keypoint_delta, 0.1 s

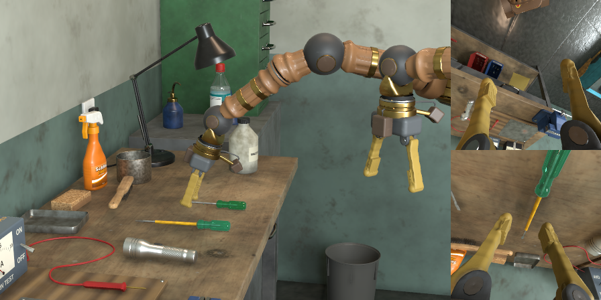R -87 585 1712, -33 94 7, -21 -1 -98, 44. L 310 405 1295, 0 100 0, 55 0 -84, 100. Camera 661, 0 26 96, 100 0 0

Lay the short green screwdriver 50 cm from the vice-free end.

R534482538502500504500500494 L500500500500500501500500501
